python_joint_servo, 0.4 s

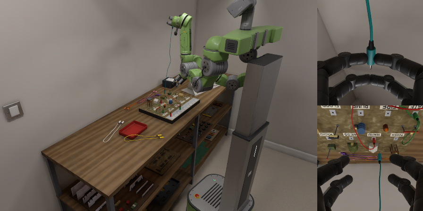R joints -27 -31 81 73 26 -108 -43, 529 -13 253, 56 12 -82, -21 98 0, 60, tips 18 -38 147, 18 38 146, -18 38 147, -18 -38 146. L joints -20 33 59 80 47 -112 -75, 613 -42 699, 85 -50 -17, 52 78 34, 6, tips 18 12 130, 18 -11 130, -18 -5 131, -18 6 131. Torso joints 821. Base. Camera -563 1240 921, 64 -61 -47, -69 -72 0
right.servo_j([-0.468, -0.537, 1.415, 1.272, 0.454, -1.882, -0.754])
right.gripper.move(0.060)
right.move_thumb(0.018, -0.038, 0.147)
right.move_index(0.018, 0.038, 0.146)
right.move_middle(-0.018, 0.038, 0.147)
right.move_ring(-0.018, -0.038, 0.146)
left.servo_j([-0.348, 0.572, 1.032, 1.395, 0.816, -1.957, -1.309])
left.gripper.move(0.006)
left.move_thumb(0.018, 0.012, 0.130)
left.move_index(0.018, -0.011, 0.130)
left.move_middle(-0.018, -0.005, 0.131)
left.move_ring(-0.018, 0.006, 0.131)
torso.move(0.821)
base.move(0.000, 0.000, 0.000)

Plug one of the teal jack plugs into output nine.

left.gripper.move(0.000)
left.move_thumb(0.018, 0.009, 0.128)
left.move_index(0.018, -0.005, 0.126)
left.move_middle(-0.018, 0.004, 0.126)
left.move_ring(-0.018, -0.002, 0.127)
